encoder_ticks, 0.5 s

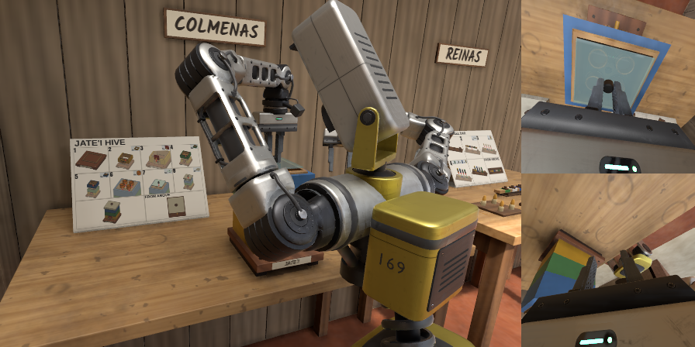R joints 133 66 -110 106 -45 105 92, 324 -267 1057, -27 26 -93, -71 -70 1, 43. L joints 141 8 -107 86 -39 88 55, 356 -20 1109, 0 -1 -100, 25 97 -1, 17. Torso joints 329. Base. Camera -301 548 1292, 75 -61 -25, -62 -79 4
3561,2798,801,3260,1532,3246,3089,43,3650,2144,833,3030,1599,3052,2672,17,329,0,0,2048

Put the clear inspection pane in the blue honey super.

3561,2798,801,3259,1532,3246,3089,43,3642,2147,827,3054,1589,3029,2682,0,329,0,0,2048
